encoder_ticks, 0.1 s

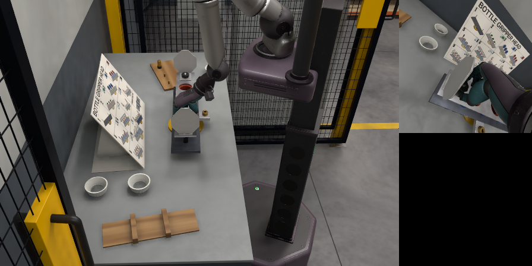R joints -36 51 14 137 33 -48 -9, 308 232 151, 0 0 -100, 94 33 0, 16, tips 13 26 124, 15 68 126, 6 45 70, -10 42 62, -22 41 56. Torso joints 864. Base. Camera -147 1282 1033, 27 -72 -63, -93 -36 0
1639,2625,2210,3602,2426,1502,1940,16,13,26,124,15,68,126,6,45,70,-10,42,62,-22,41,56,864,0,0,2048

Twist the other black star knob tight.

1638,2624,2211,3602,2429,1503,1940,23,14,20,124,15,72,125,6,45,69,-10,42,62,-21,41,56,864,0,0,2048
